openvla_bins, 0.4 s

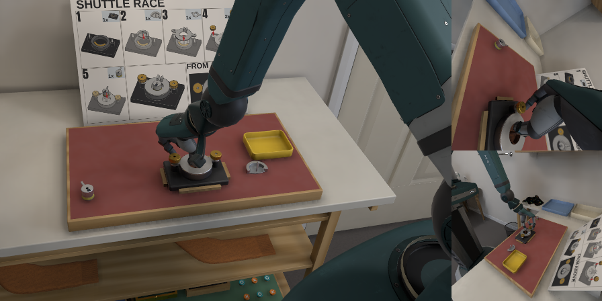R -91 10 964, 8 57 82, -86 -38 35, 17, tips 15 24 124, 15 69 126, 7 43 74. Base. Camera 689, 9 -78 -62

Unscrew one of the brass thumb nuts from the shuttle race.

124 131 124 128 125 126 44 128 128 128 128 128 128 128 128 128 128 128 128
